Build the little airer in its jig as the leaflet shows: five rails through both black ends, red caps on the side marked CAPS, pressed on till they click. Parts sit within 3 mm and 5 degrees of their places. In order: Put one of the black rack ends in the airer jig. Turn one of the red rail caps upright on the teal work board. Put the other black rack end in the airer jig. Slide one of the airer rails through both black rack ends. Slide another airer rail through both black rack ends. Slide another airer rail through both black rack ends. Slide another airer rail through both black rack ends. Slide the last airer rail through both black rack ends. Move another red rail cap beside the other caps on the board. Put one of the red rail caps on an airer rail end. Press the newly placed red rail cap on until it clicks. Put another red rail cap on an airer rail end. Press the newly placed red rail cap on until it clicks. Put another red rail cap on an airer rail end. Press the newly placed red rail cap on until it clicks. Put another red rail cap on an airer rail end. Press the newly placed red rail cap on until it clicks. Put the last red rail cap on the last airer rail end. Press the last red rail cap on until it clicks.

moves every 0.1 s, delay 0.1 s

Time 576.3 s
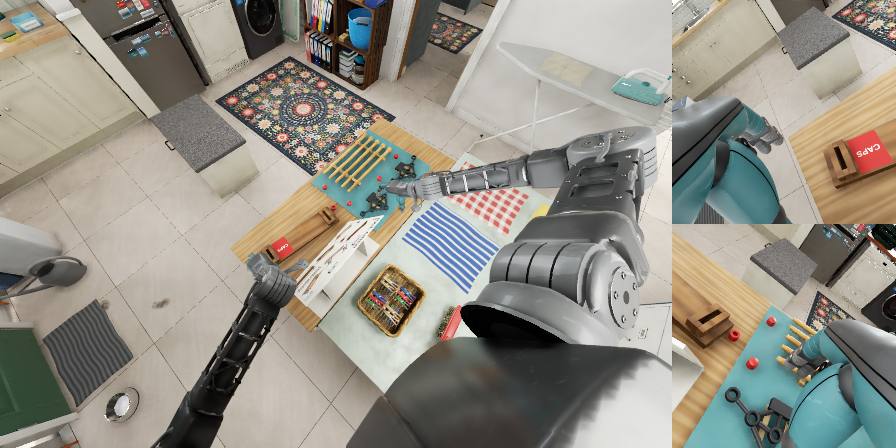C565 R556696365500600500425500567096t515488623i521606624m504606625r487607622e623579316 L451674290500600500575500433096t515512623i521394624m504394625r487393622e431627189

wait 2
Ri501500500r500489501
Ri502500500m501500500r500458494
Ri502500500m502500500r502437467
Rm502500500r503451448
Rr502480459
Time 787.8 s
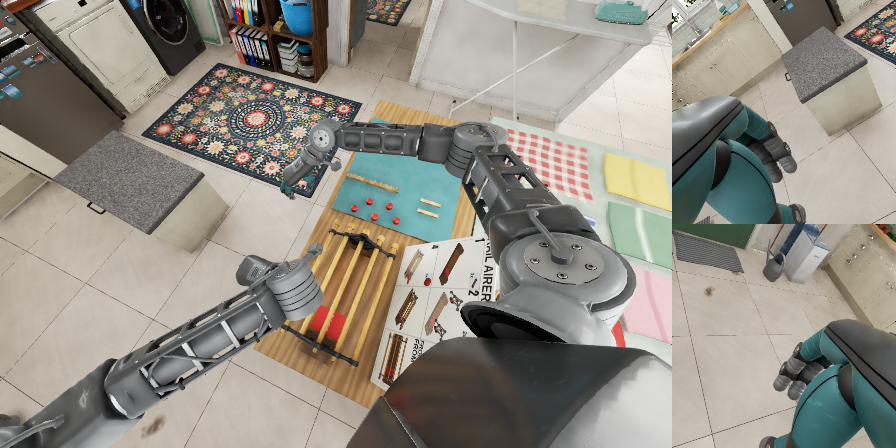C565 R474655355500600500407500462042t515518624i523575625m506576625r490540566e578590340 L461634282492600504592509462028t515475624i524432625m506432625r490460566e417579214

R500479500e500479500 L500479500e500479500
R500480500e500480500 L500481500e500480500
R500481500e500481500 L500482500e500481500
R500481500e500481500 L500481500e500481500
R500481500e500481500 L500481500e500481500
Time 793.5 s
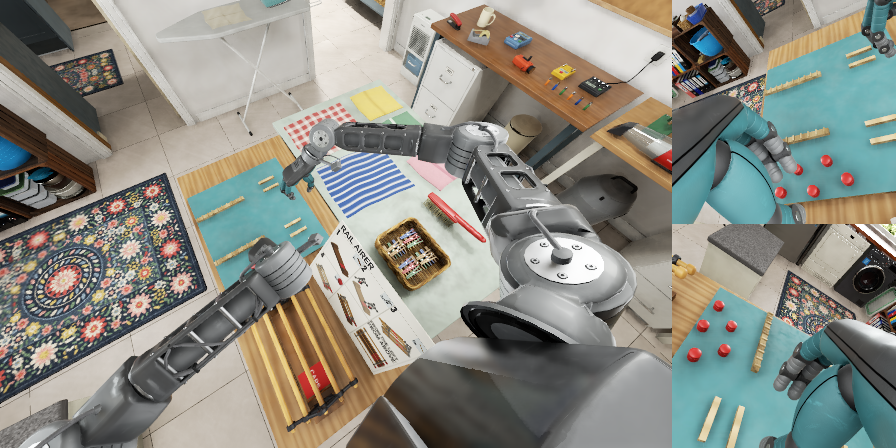C565 R469659354500600500407500462042t515518624i523575625m506576625r490540566e574594339 L462645293509600499579492439028t515475624i524432625m506432625r490460566e416597211

L494521525503518494500e514538484
L488526523504518496500e516539482
L482530519504517498500e518538480
L477534513504515501500e520536478
L473538507505514503500e520533477
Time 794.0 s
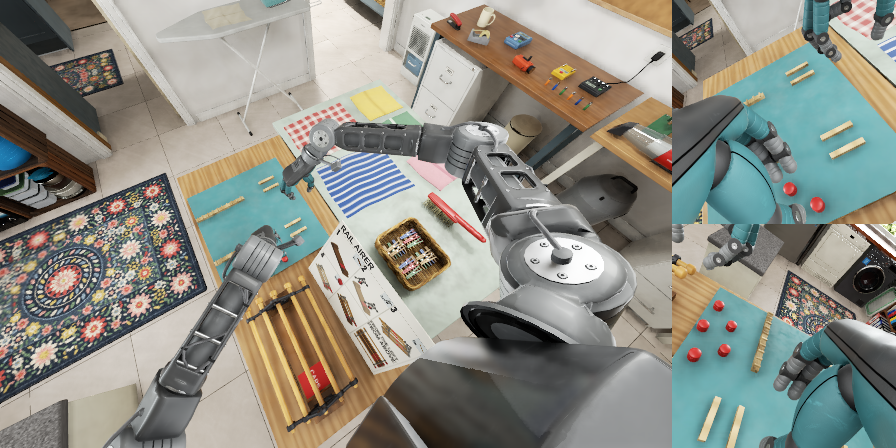C565 R469659354500600500407500462042t515518624i523575625m506576625r490540566e574594339 L457659305517599499554490417028t515475624i524432625m506432625r490460566e424617203

L471542501504513505500e520530476
L471543495503511506500e521527477
L474542491502509506500e520523478
L476540488501508506500e518519480
L480535486500507506500e515515483
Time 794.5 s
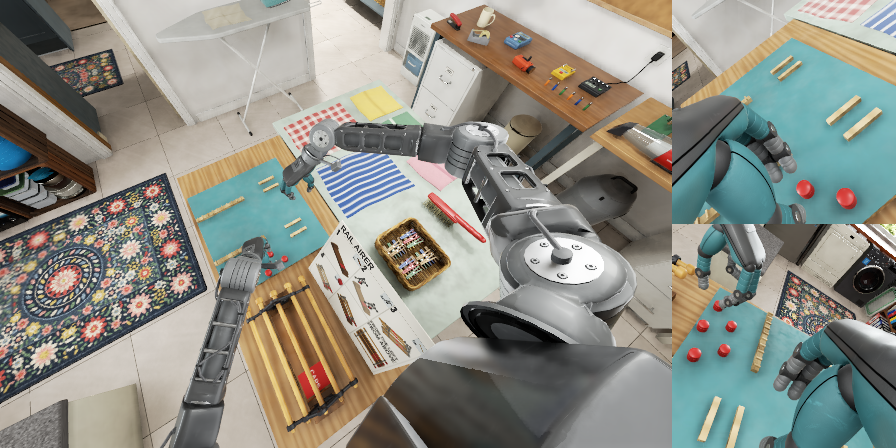C565 R469659354500600500407500462042t515518624i523575625m506576625r490540566e574594339 L442681304508600501536498407028t515475624i524432625m506432625r490460566e435632191

L485528487500505506500e512511486
L489520490500503505500e509507490
L494512495500502502500e505504495
hold
hold
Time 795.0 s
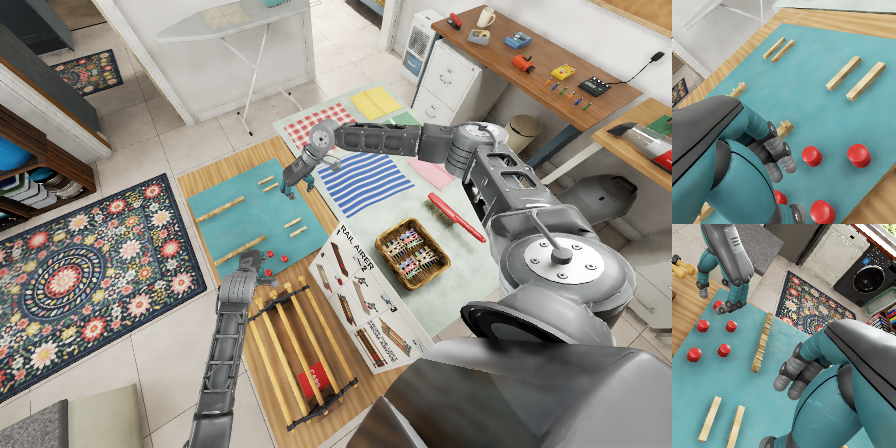C565 R469660354500600500407500462042t515518624i523575625m506576625r490540566e574594339 L435693299500600500529500404028t515475624i524432625m506432625r490460566e441637185

hold
hold
L499509500t500507501i500493500m500493500
L498519500
L499526500
L500528500
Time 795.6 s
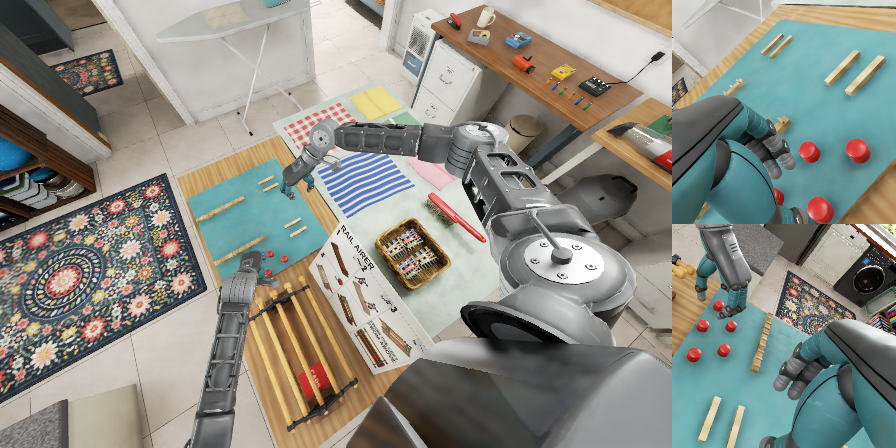C565 R469659354500600500407500462042t515518624i523575625m506576625r490540566e574594339 L435697299500600500529500404038t515479625i524427625m506427625r490460566e442638185

L501526500
L501522499500500501500
L500517499
L500513499
L499507500
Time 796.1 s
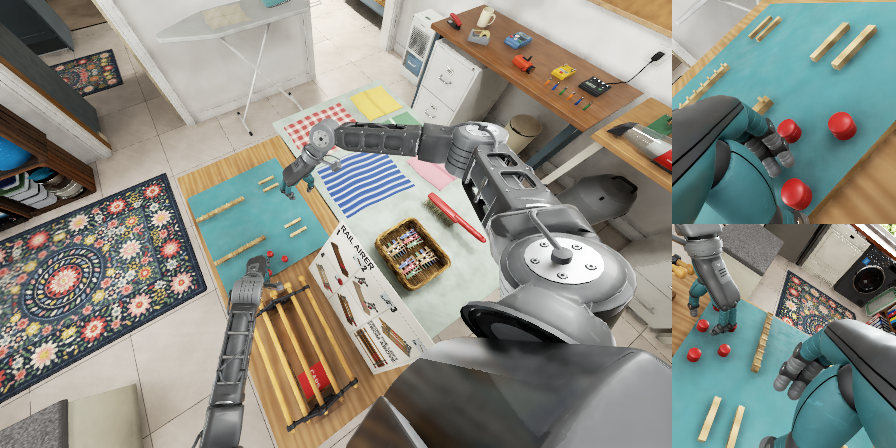C565 R469659354500600500407500462042t515518624i523575625m506576625r490540566e574594339 L435710299500600500528500404041t515481625i524425625m506425625r490460566e445639188

hold
hold
L500500500
Rt500505501i500494500m500494500 Lt500492500i500505500m500505500
Rt500511501i500488500m500488500
Rt500511500i500488500m500488500 Lt500493500i500505500m500505500
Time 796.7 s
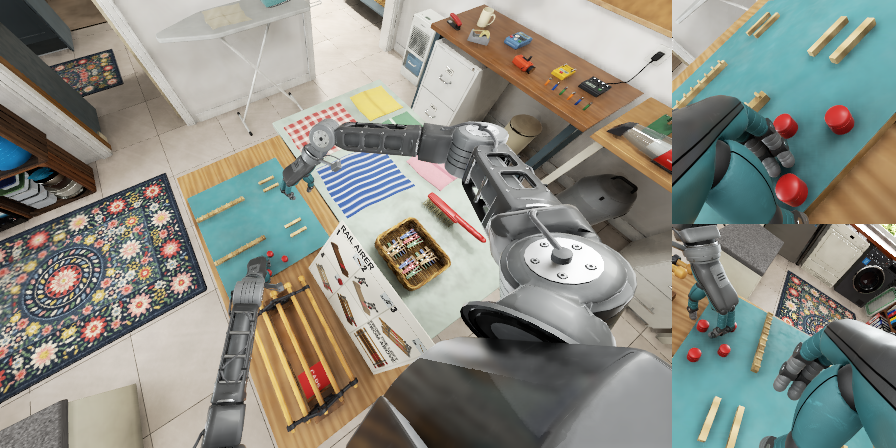C565 R469659354500600500407500462040t515519624i523574626m506574625r490540566e574594339 L435711299500600500529500404039t515480625i524426625m506426625r490460566e446639188

Rt500512500i500488500m500488500 Lt500494500i500504500m500505500
Rt500505500i500494500m500494500 Lt500495500i500504500m500505500
Rt500504500i500495500m500495500 Lt500495500i500504500m500506500
Rt500501499m500499499 Lt500494500i500505500m500506500
Rt501507498i499495499m500496499r500500499 Lt500499500i500505500m500506500
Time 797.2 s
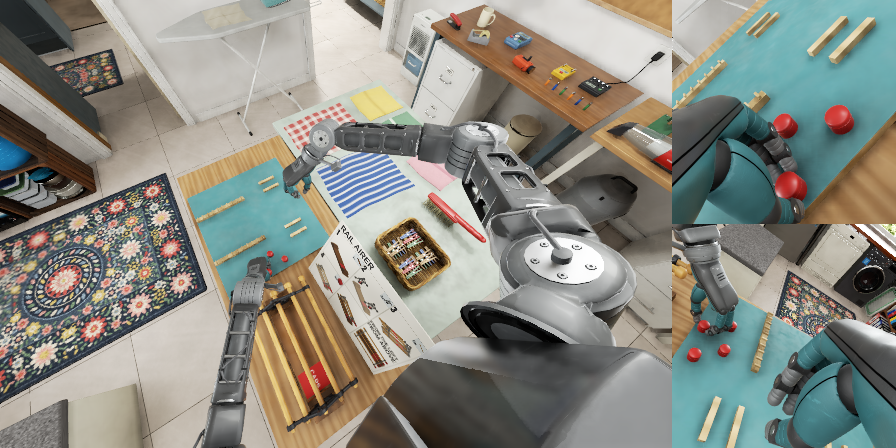C565 R469659354500600500407500462011t515533625i524558626m506559626r490540566e574594339 L435711299500600500529500404020t515470625i524434625m506435626r490460566e446639188

Rt500503500i500499500m500499500r500499500 Lt501494498i500502500m500503499
Rt500504499i500498499m500498499r500500499 Lt502482494i499506498m500507496r500500498
Rt501509497i500496498m500495498r500500497 Lt503471489i498510496m499511494r500500497
Rt500499500i500502500m500501500r500500501 Lt503471488i498513495m499513494r500500497
Rt499497502m500502501 L500498500i498514495m499514494r500500497
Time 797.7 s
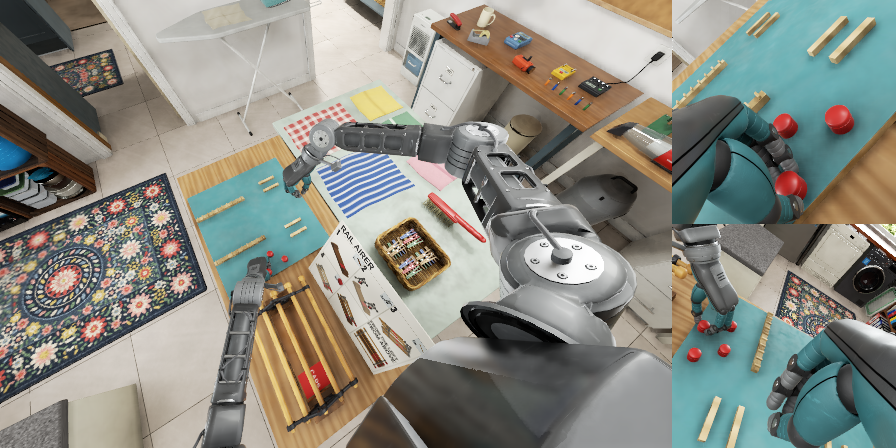C565 R469659354500600500407500462000t516540623i523553624m506555624r490540565e574594339 L435711299500600500529500404015t515467624i524435625m506437625r490460564e446639188

Rt499495502r500500502 L501489500r500500497
Rm500501501 L503478499500501502500r500500497
L512470494501506508500t503477491i497512496m500512495r500500497
L523467488503512515500t502481493i498510497m500509496r500499497
L530468484503516519500t502480493i498511497m500510496
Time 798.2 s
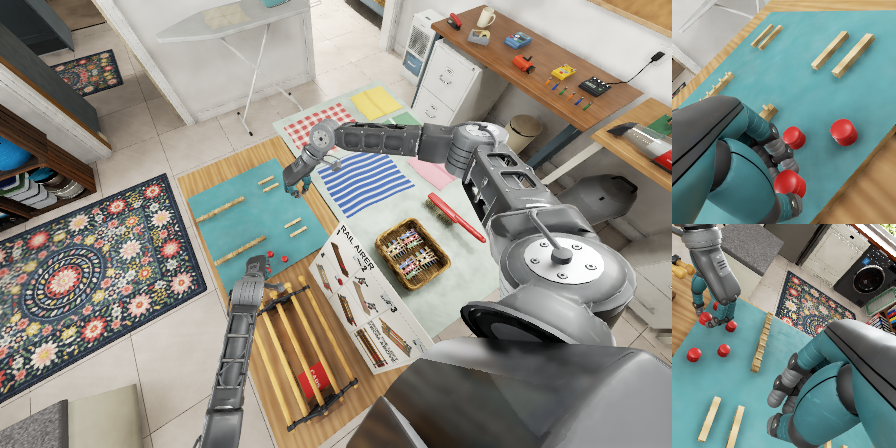C565 R469659355500600500407500462005t515537624i523557625m506557625r490540566e574594339 L437703298494600501525502403014t515466624i524436625m506438625r490460559e444639184

L531470485503517521500t502477491i498512496m500511495r500499498
L531471485503516521500t503474489i497514495m500513494r500499499e496499481
L533473482503516521500t503473489r500499499e495499482
L533477478503517521500r500498499
L533480474503517521500
